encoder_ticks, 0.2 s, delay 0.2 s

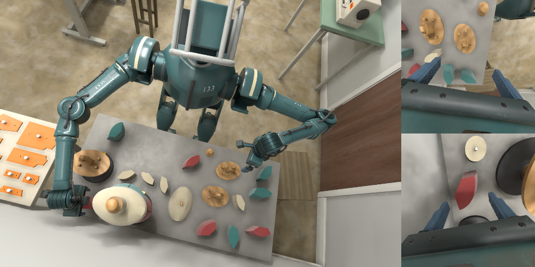R joints 86 32 -95 50 -88 82 -84, 611 -307 850, 0 0 -100, -98 -21 0, 83. L joints 100 85 -80 138 105 -102 -46, 281 309 993, 0 0 -100, -98 19 0, 110. Torso joints 345. Base. Camera 567 34 1835, -37 5 -93, -23 96 15
3022,2414,969,2615,1044,2984,1089,83,3181,3012,1138,3616,3244,883,1523,110,345,0,0,2048

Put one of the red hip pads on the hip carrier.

2991,2399,968,2585,1039,2953,1076,83,3181,3012,1138,3616,3244,883,1523,110,345,0,0,2048
